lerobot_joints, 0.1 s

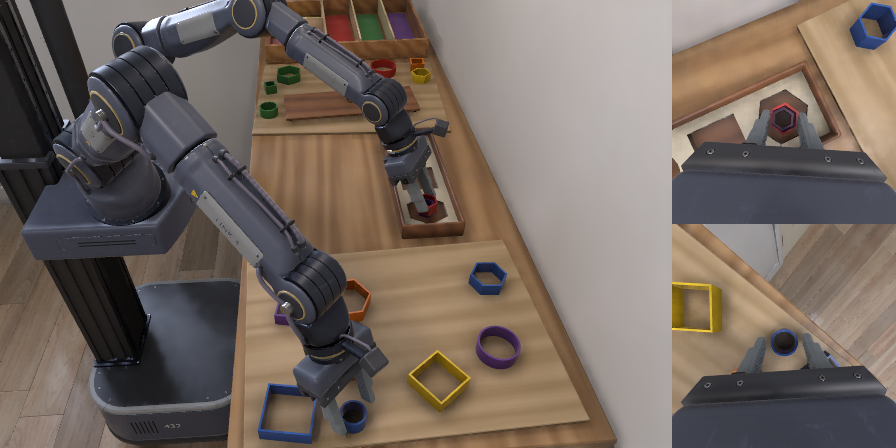R joints 37 38 -11 73 -11 38 5, 474 -628 39, 22 -21 -95, -70 -71 0, 54. L joints -32 78 0 43 -24 44 14, 660 -180 43, 40 -23 -89, -49 -87 0, 38. Torso joints 529. Base. Camera 435 -1019 750, 4 74 -67, 100 -6 -1
{"right_j1.pos": 37.0, "right_j2.pos": 37.8, "right_j3.pos": -10.8, "right_j4.pos": 72.6, "right_j5.pos": -10.7, "right_j6.pos": 38.2, "right_j7.pos": 4.9, "right_grip.pos": 49, "left_j1.pos": -32.1, "left_j2.pos": 78.3, "left_j3.pos": -0.3, "left_j4.pos": 42.6, "left_j5.pos": -24.3, "left_j6.pos": 43.9, "left_j7.pos": 13.9, "left_grip.pos": 35, "t1.pos": 529.3, "forward.pos": 0.0, "left.pos": 0.0, "turn_left.pos": 0.0}

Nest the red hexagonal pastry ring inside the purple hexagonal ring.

{"right_j1.pos": 37.1, "right_j2.pos": 38.2, "right_j3.pos": -10.8, "right_j4.pos": 72.9, "right_j5.pos": -10.7, "right_j6.pos": 37.6, "right_j7.pos": 5.0, "right_grip.pos": 49, "left_j1.pos": -32.0, "left_j2.pos": 79.1, "left_j3.pos": -0.4, "left_j4.pos": 42.0, "left_j5.pos": -24.3, "left_j6.pos": 43.7, "left_j7.pos": 13.9, "left_grip.pos": 30, "t1.pos": 529.3, "forward.pos": 0.0, "left.pos": 0.0, "turn_left.pos": 0.0}
